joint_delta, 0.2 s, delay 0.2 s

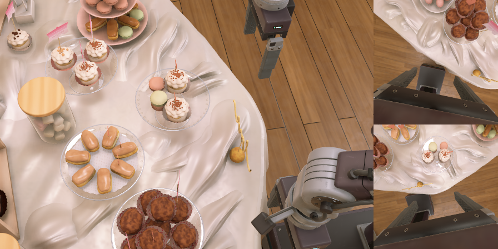R joints 29 18 102 0 60 -29, 371 -361 291, 0 0 -100, 0 -100 0, 110. L joints -27 31 99 0 51 27, 407 8 220, 0 0 -100, 0 -100 0, 110. Torso joints 680. Camera 637 171 974, -11 -48 -87, -98 18 3

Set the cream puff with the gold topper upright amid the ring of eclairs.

R509495508525492438460 L499501498500502501500
